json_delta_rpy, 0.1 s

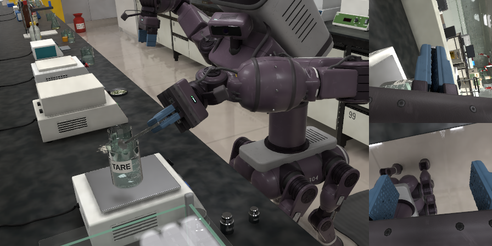R 522 -330 225, 19 0 -98, 0 -100 0, 94. L 809 560 263, 90 40 -15, 33 -45 83, 5. Camera 1030 1216 574, -35 -84 -42, -91 42 -7

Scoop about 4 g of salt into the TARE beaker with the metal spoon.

{"left": {"grip": 0.00}}
